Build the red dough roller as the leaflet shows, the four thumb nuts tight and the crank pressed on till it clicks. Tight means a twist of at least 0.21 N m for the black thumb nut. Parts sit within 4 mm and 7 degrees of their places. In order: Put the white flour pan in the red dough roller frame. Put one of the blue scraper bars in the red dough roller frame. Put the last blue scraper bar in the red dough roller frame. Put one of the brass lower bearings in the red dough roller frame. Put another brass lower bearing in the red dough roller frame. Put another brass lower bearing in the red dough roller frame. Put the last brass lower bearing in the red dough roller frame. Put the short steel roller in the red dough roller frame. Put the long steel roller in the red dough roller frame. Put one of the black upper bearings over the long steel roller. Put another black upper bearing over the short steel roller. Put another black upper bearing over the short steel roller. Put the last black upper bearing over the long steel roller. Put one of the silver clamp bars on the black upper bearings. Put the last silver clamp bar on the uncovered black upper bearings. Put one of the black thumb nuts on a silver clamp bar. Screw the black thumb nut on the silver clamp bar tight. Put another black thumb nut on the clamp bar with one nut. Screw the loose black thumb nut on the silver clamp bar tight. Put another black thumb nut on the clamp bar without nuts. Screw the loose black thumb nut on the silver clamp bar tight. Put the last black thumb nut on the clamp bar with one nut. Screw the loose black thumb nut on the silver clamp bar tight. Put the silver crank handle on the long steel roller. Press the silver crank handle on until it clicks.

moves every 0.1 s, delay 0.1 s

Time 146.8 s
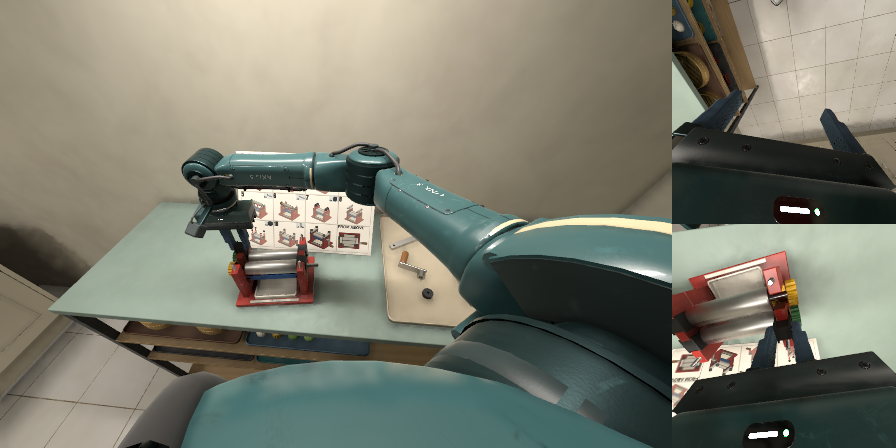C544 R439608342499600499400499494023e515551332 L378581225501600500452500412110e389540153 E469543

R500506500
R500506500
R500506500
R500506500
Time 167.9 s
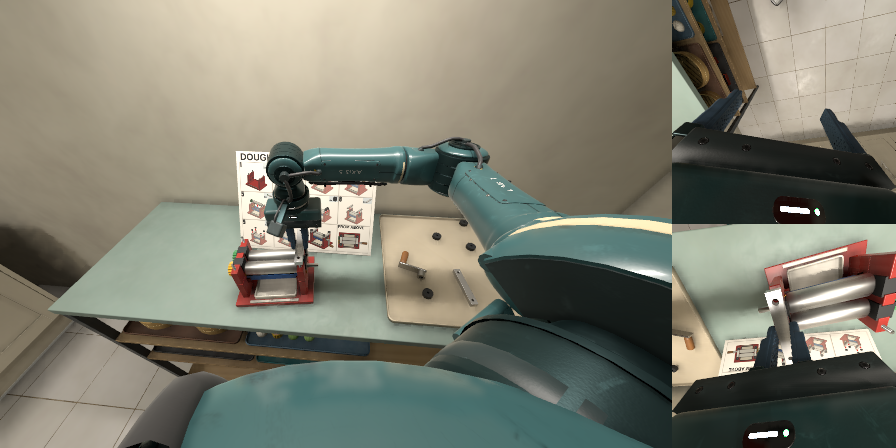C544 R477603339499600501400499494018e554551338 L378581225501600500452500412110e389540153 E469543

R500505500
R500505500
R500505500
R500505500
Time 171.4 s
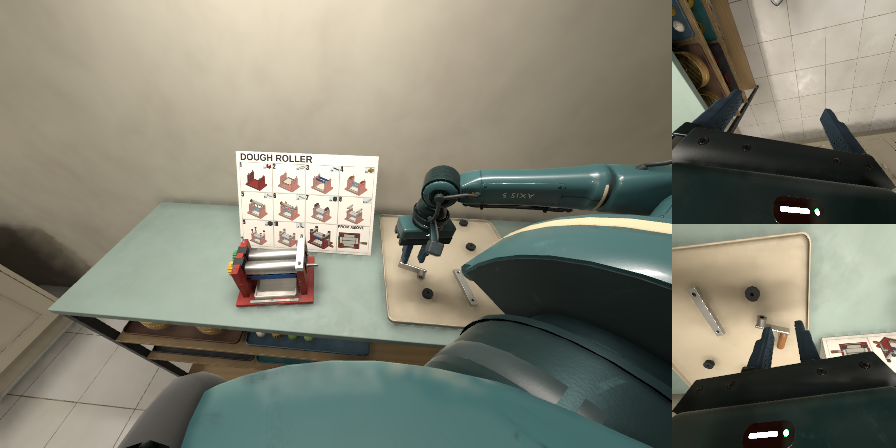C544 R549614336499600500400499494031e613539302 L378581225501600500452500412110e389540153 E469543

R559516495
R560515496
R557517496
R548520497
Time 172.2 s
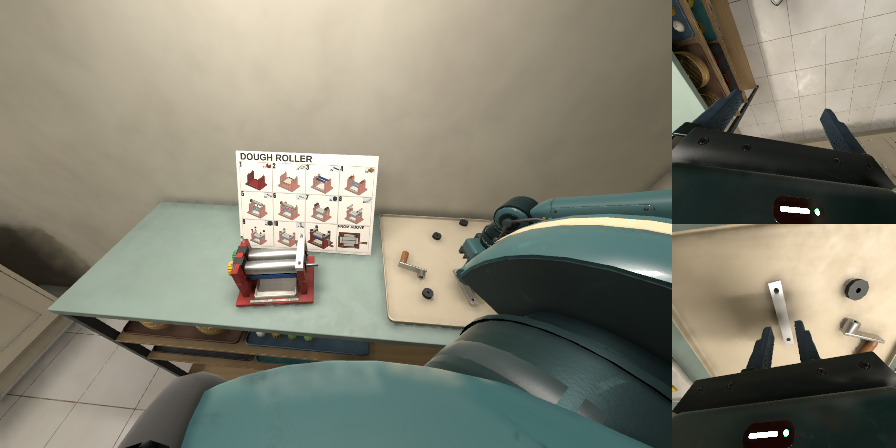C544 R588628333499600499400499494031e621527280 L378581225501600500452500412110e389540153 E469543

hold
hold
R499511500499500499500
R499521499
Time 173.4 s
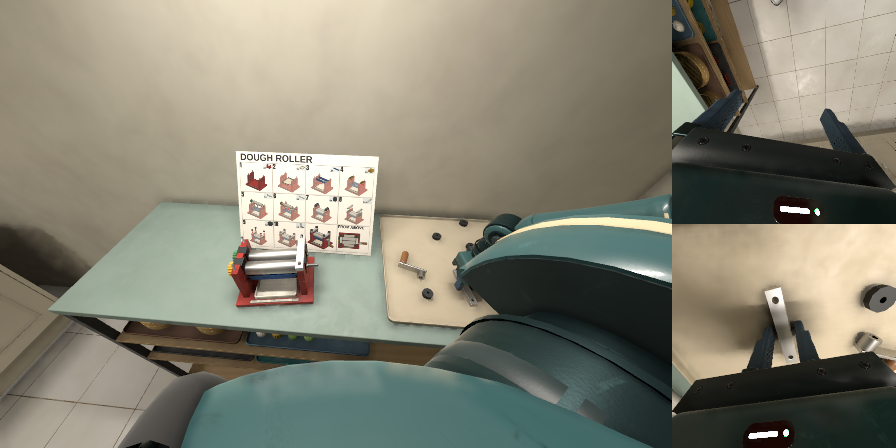C544 R588639333500600499400500495029e620532287 L378581225501600500452500412110e389540153 E469543

hold
hold
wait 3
R499486500
R498470500
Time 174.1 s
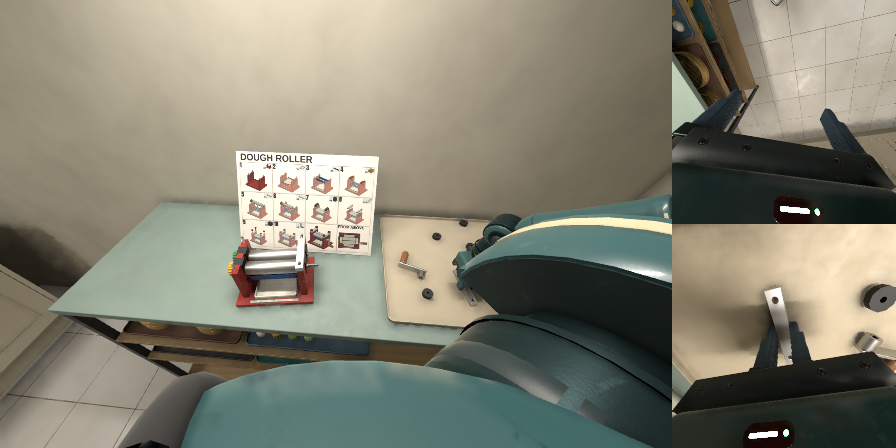C544 R588639333500600499400500495018e620532287 L378581225501600500452500412110e389540153 E469543

R493457499
R484452499
R468458500e502500493
R453468501e499509510
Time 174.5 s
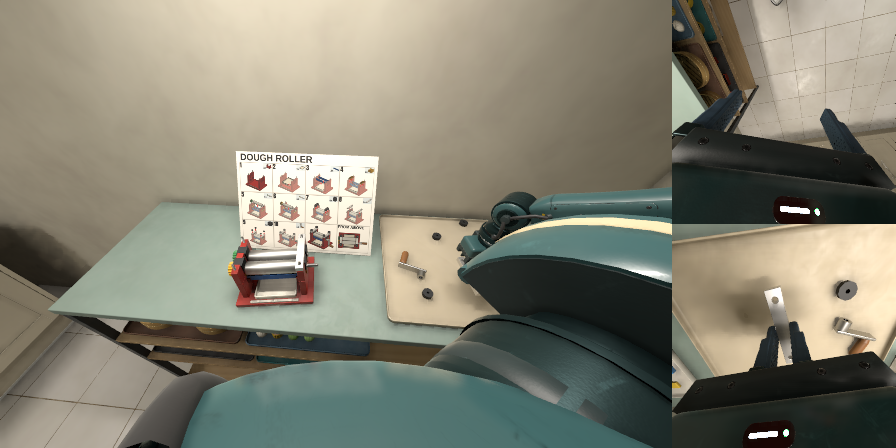C544 R585625333500600499400500495018e621527279 L378581225501600500452500412110e389540153 E469543

R443477502e494514528
R439484502e490517539
R438488502e485521545
R438491502500499501500
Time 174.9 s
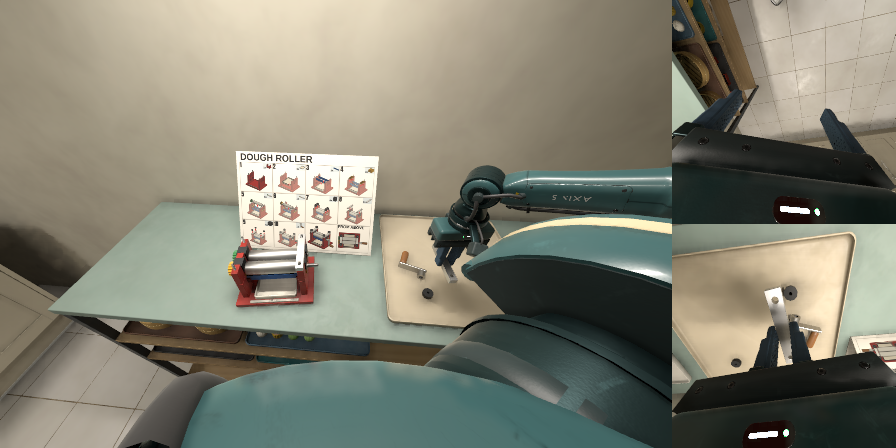C544 R564612333500600499400500495018e619532289 L378581225501600500452500412110e389540153 E469543

R439492502
R439491502
R440491502
R440493501
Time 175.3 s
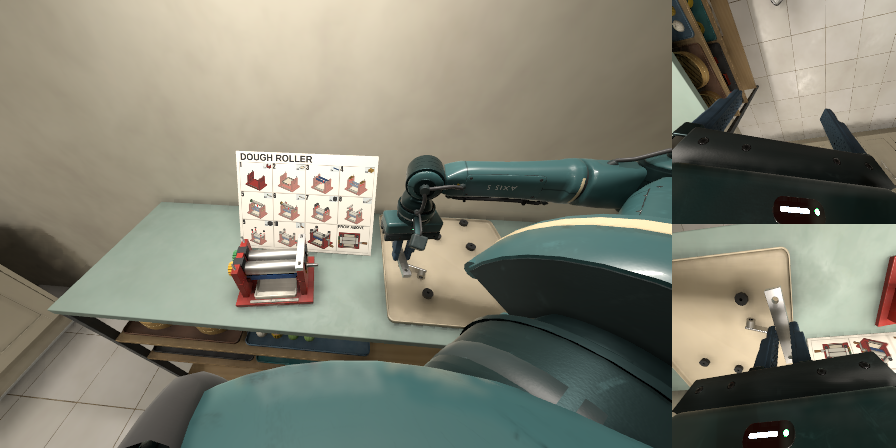C544 R534607334500600499400500494018e606542311 L378581225501600500452500412110e389540153 E469543

R441493501
R440492501e444509536
R439492501e440505531
R438492501
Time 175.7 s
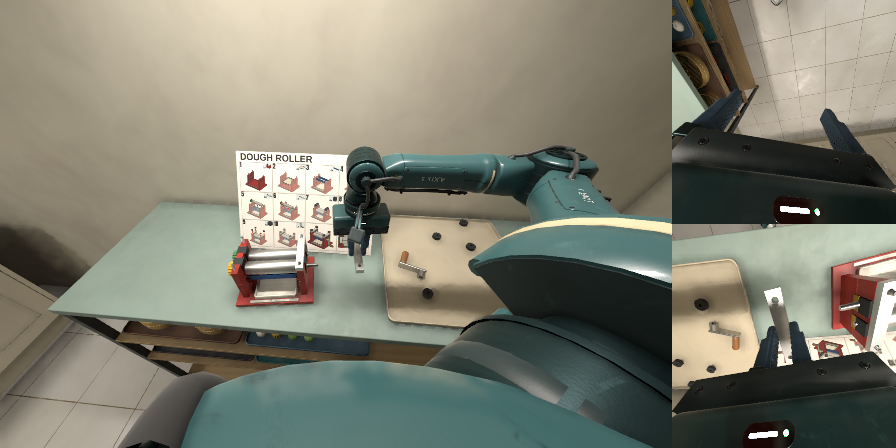C544 R508603335500600499400500494018e584549329 L378581225501600500452500412110e389540153 E469543

R438492501
R438492500
R439492501
R440493502
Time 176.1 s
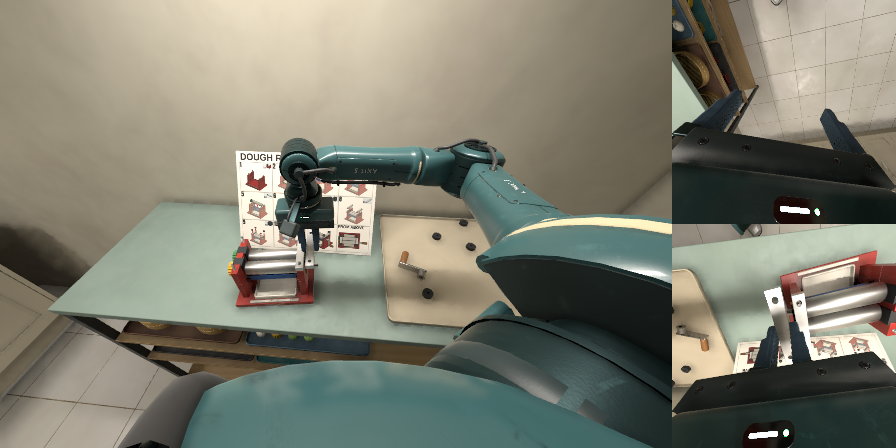C544 R484600335500600498400500494018e556551338 L378581225500600500452500412110e389540153 E469543

R439493503
R439493503
R444498503
R452504504
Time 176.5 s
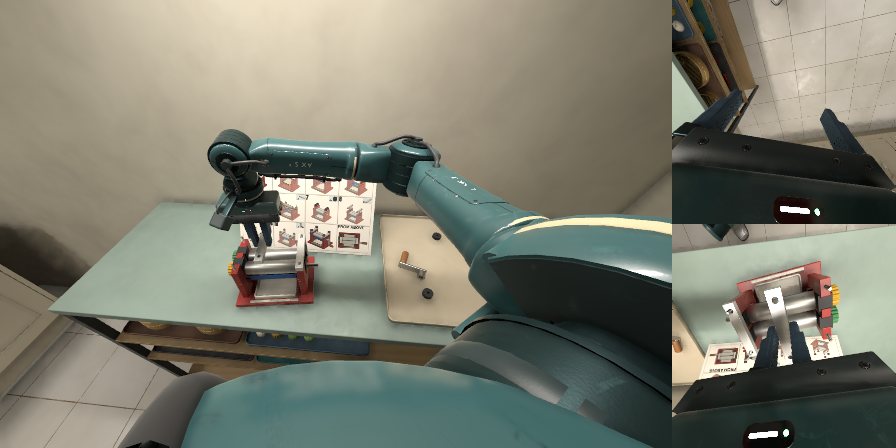C544 R454597336500600498400500494018e529549337 L378581225500600500452500412110e389540153 E469543

R468510504
R484512502
R495509502
hold
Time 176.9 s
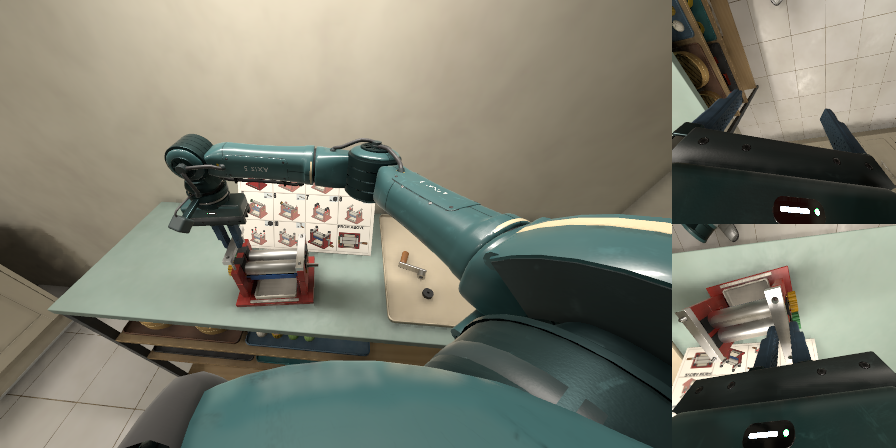C544 R439599337500600498400500494018e515549332 L378581225501600500452500412110e389540153 E469543

hold
hold
R501502500
R502503500
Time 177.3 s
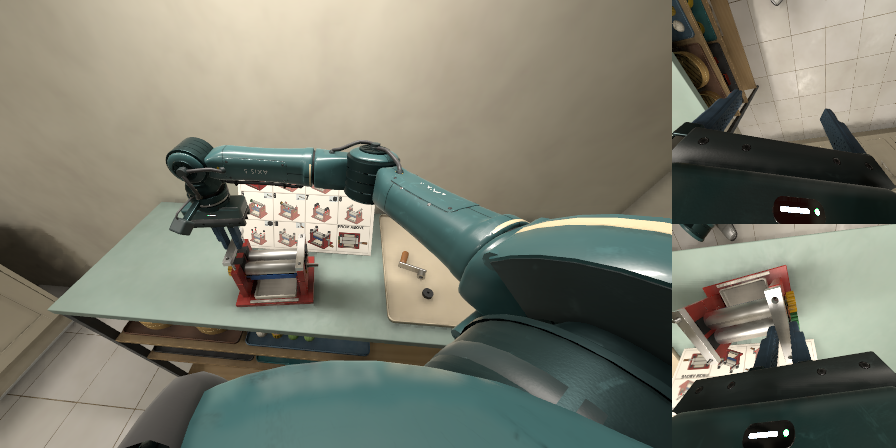C544 R438601337499600499400499494018e515550332 L378581225501600500452500412110e389540153 E469543

R501504501501499500500
R501503501
hold
hold
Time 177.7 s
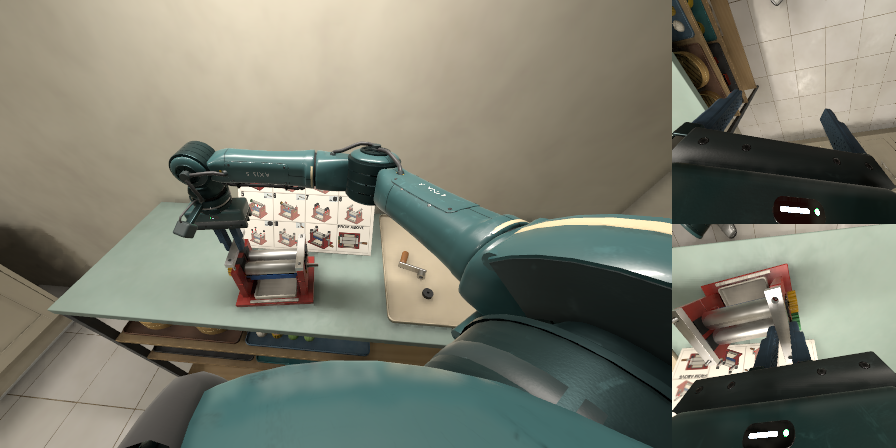C544 R439602337499600500400499493018e515550332 L378581225501600500452500412110e389540153 E469543

R500500499
hold
R500500500
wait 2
R500500501501501501500
R499501502
R500503501
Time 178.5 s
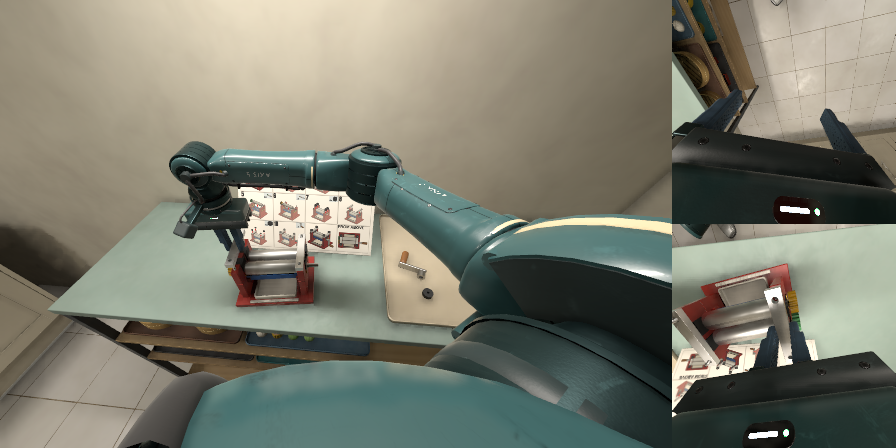C544 R439602337499600500400499494018e516551332 L378581225501600500452500412110e389540153 E469543

R500504500
R500505500
R500505500
R500505500
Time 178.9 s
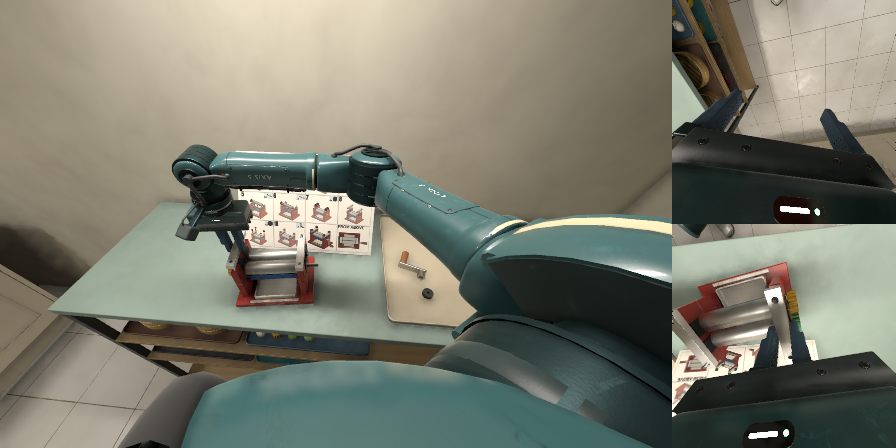C544 R439604337499600500400499494018e516551332 L378581225501600500452500412110e389540153 E469543

R500505500
R500505500
R500505500
R500505500
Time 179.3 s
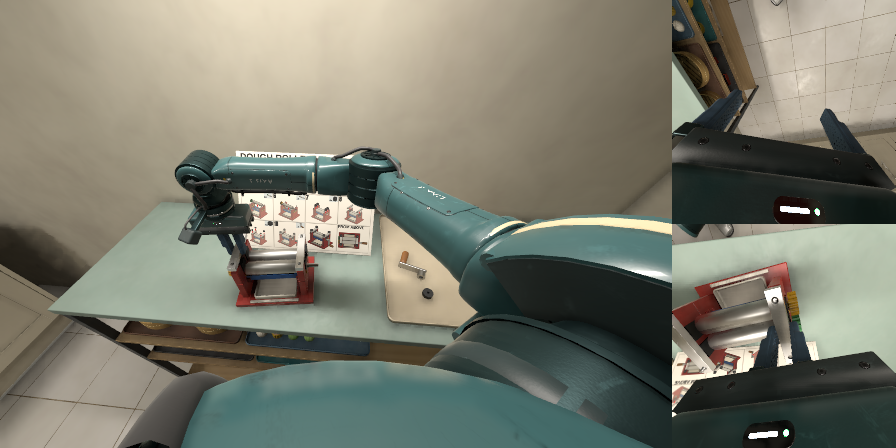C544 R439606337499600501400499494018e516552332 L378581225501600500452500412110e389540153 E469543

R500505500
R500505500
R500504500
R500500500
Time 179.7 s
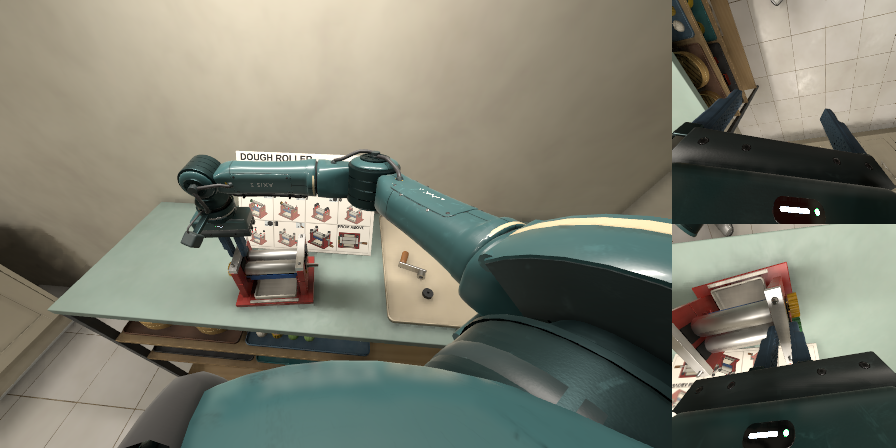C544 R439609338499600500400499494018e516553332 L378581225501600500452500412110e389540153 E469543

hold
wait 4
R500500500500500500515
R500500500500500500510
hold
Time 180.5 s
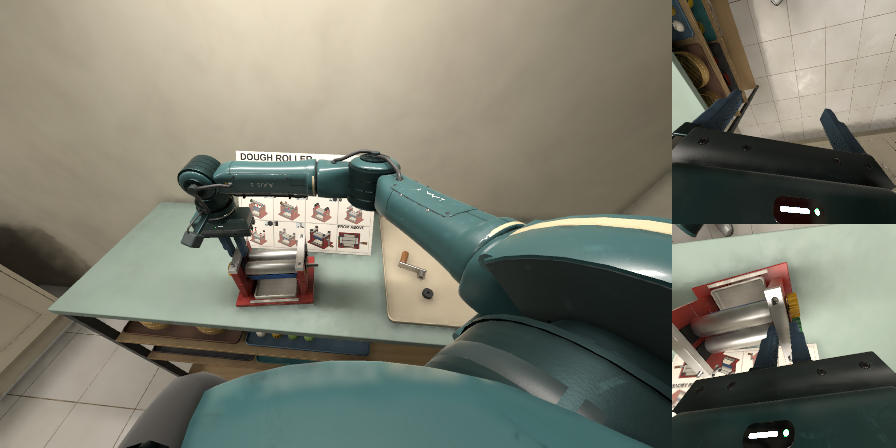C544 R439609337499600500400499494018e516553332 L378581225501600500452500412110e389540153 E469543

hold
hold
hold
R500498500
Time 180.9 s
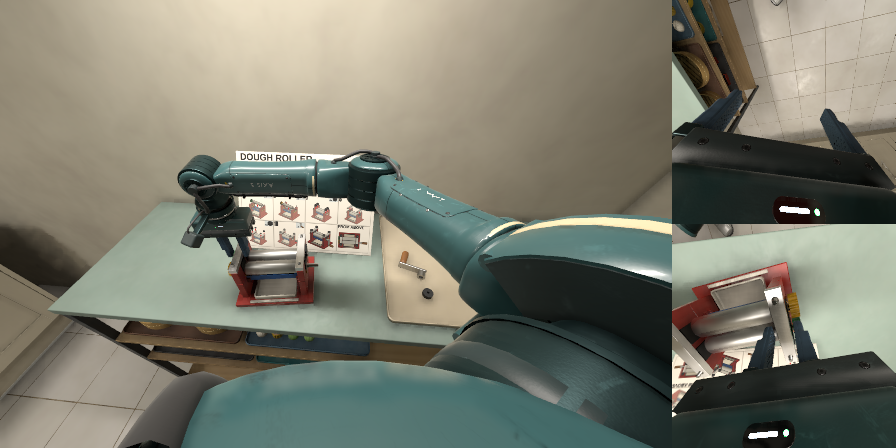C544 R439609337499600500400499494028e516553332 L378581225501600500452500412110e389540153 E469543

R501486500
R505475501500501500512
R524475504500506500500
R545482507500511500500
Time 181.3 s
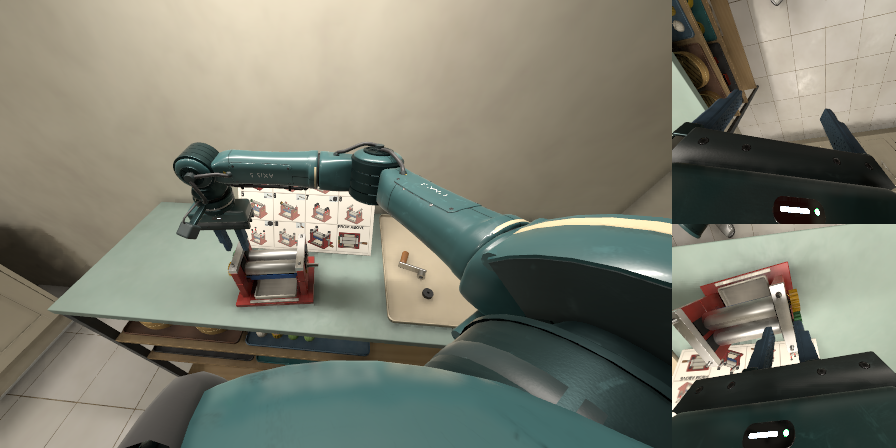C544 R441602338498600501400498496033e517551332 L378581225501600500452500412110e389540153 E469543

R557493510500514499500
R560502510500515499500
R561506511499515500500
R562506512499515500500
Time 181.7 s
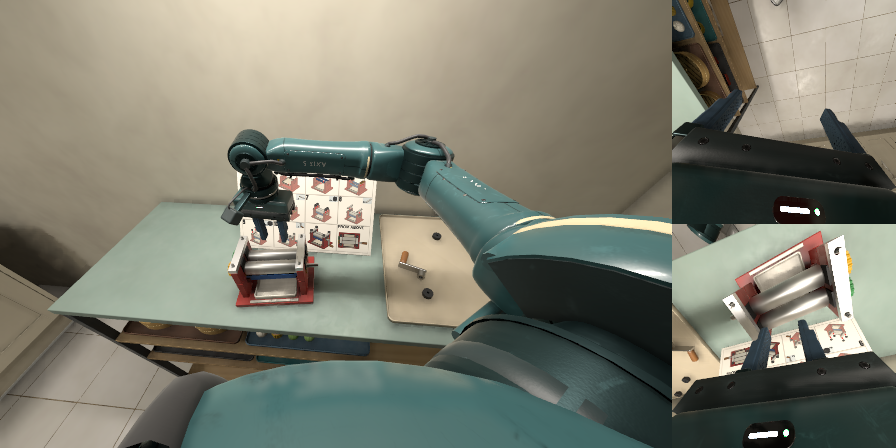C544 R466599342499600501401499517040e539550338 L378581225501600500452500412110e389540153 E469543

R563507512499515499500
R562508513499515499500
R561507512499516500500
R560506510500515500500
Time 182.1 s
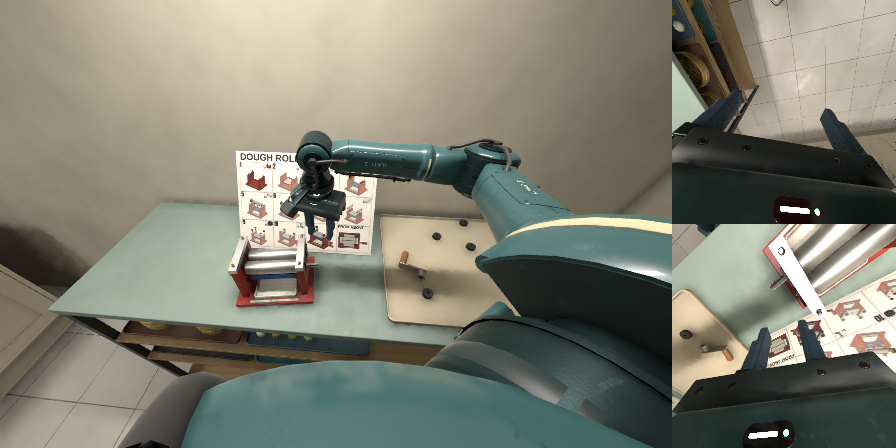C544 R493602348499600501408499539040e565551336 L378581225501600500452500412110e389540153 E469543

R560507510500515499500
R560507511500515499500
R561508511499515500500
R562508510499515500500
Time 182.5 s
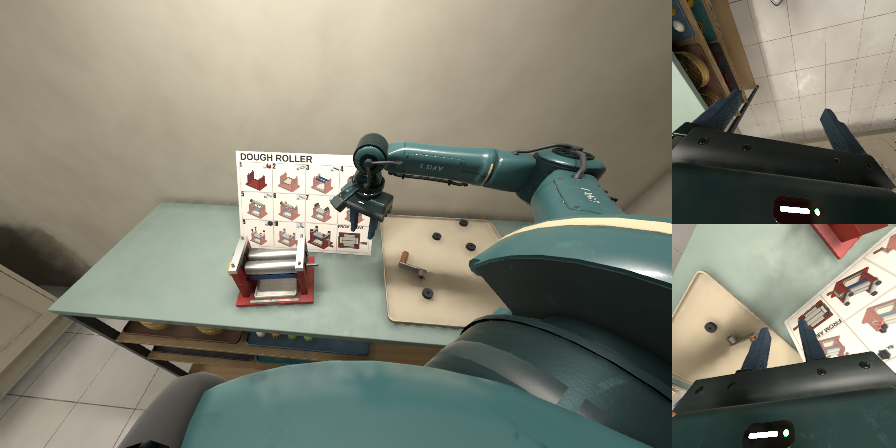C544 R517605352499600501418499557040e588549326 L378581225501600500452500412110e389540153 E469543

R562506511500515500500
R561505511500515500500
R562505511500515499500
R562506511500515499500
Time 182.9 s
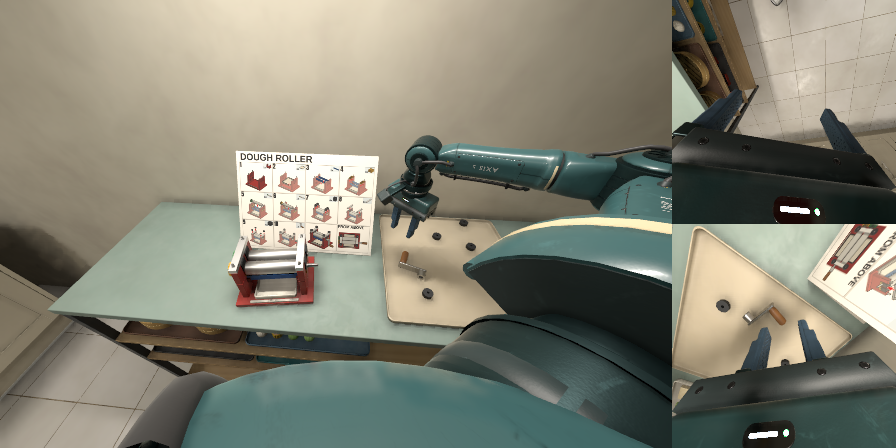C544 R548608358499600501435499576040e606543312 L378581225501600500452500412110e389540153 E469543

R563506512500515500500
R562507513500515500500
R562509513500515500500
R560511511500515500500
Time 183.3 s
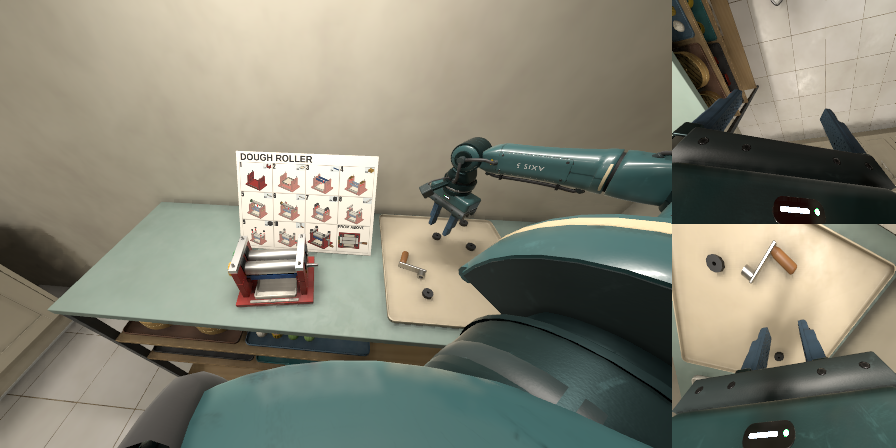C544 R572610362499600501452499588040e614537300 L378581225501600500452500412110e389540153 E469543

R559514510500515500500e505499492
R557519509500514500500
R548527508500511500500
R537533506500508499500
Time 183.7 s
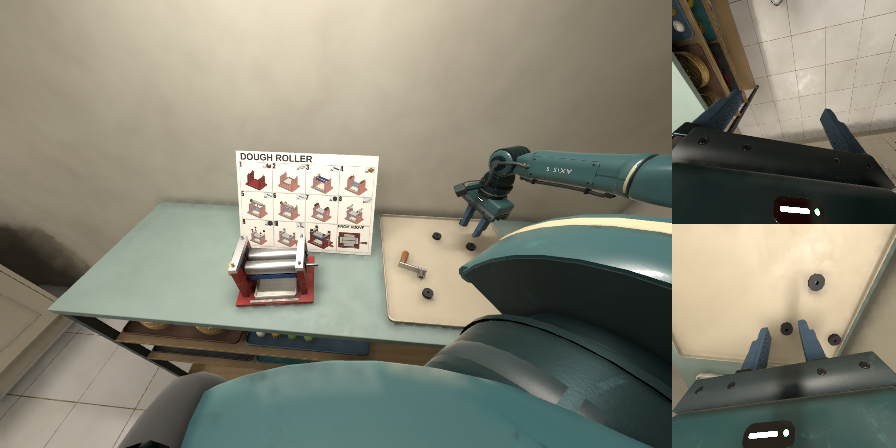C544 R602618367498600500475499597040e616536296 L378581225501600500452500412110e389540153 E469543

R520529504500505499500
R507521502
R501511500
R500503500
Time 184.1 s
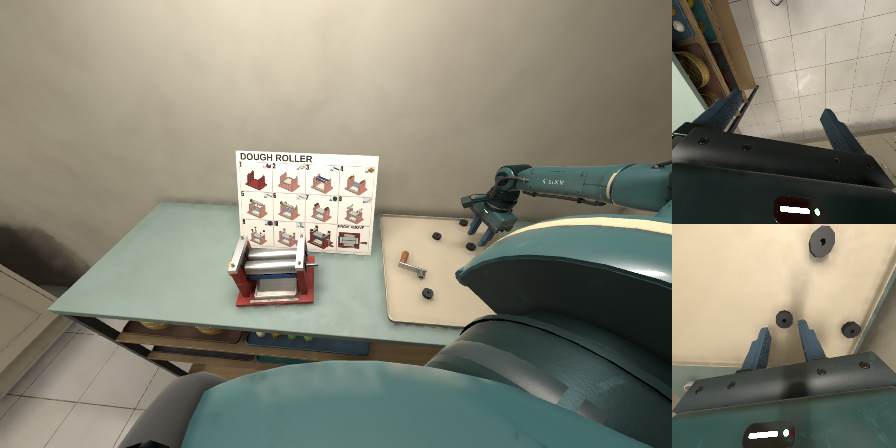C544 R610629368499600500480500598040e614538300 L378581225501600500452500412110e389540153 E469543

hold
hold
R499502501501495500500
R499506501501491501500
R500513500500493501500
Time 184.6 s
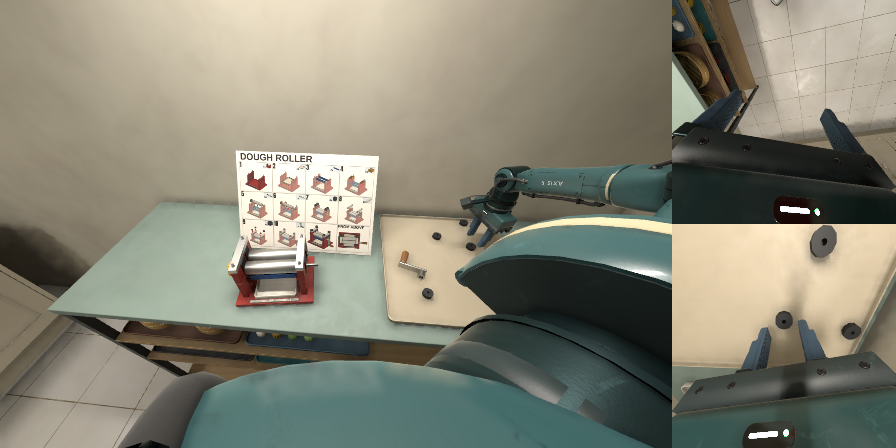C544 R610629369499600501479499598040e614538301 L378581225501600500452500412110e389540153 E469543

R500518501
R499518500
R500514500
R500508500
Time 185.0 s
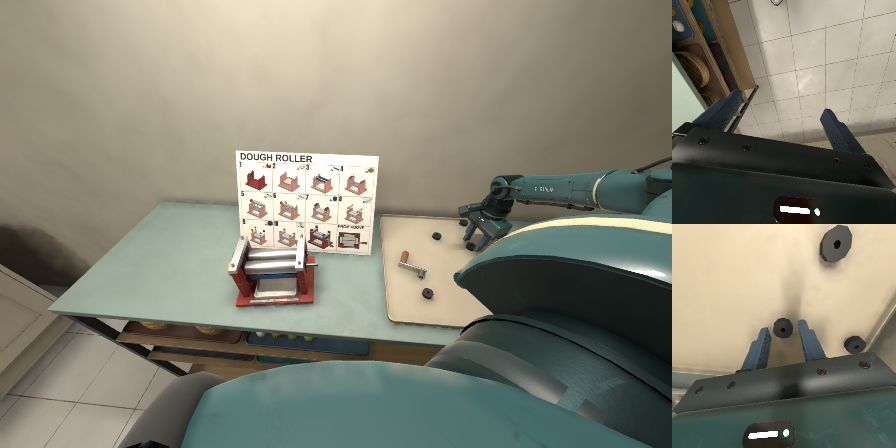C544 R609635369498600501472499596040e612541303 L378581225501600500452500412110e389540153 E469543

hold
hold
R500499500500500500461
hold
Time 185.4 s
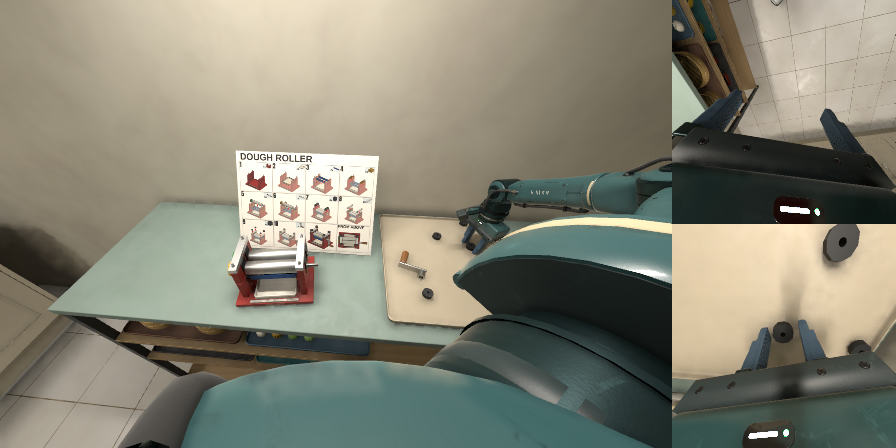C544 R609638369498600501472499596040e611541304 L378581225501600500452500412110e389540153 E469543

hold
hold
hold
hold
R500485499
